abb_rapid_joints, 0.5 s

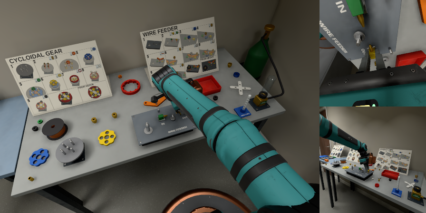R joints -10 -11 120 -19 74 101, 524 8 66, 2 -32 -95, 100 8 0, 15. Camera 16 186 734, 64 -10 -76, -22 -97 -6
MoveAbsJ [-9.8,-11.1,119.9,-19.5,74.1,101.3], vmax, fine, tool0;
g_MoveTo 15.0;

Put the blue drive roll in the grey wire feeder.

MoveAbsJ [-9.7,-11.4,119.4,-19.3,74.3,100.8], vmax, fine, tool0;
g_MoveTo 30.0;
